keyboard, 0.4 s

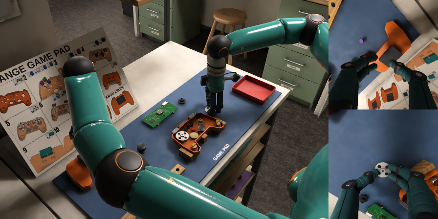R 162 692 805, 0 100 0, 19 0 -98, 19, tips 0 -19 145, 12 18 146, -12 18 146. L -193 619 568, 0 100 0, -100 0 6, 25, tips 0 21 145, 12 -20 147, -12 -21 146. Base. Camera 720, 0 66 75, 100 0 0

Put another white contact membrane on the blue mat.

R> r28 w1 z5 thumb 0 -2 0 index 0 1 0 middle 0 2 0 L> d85 f2 w31 q1
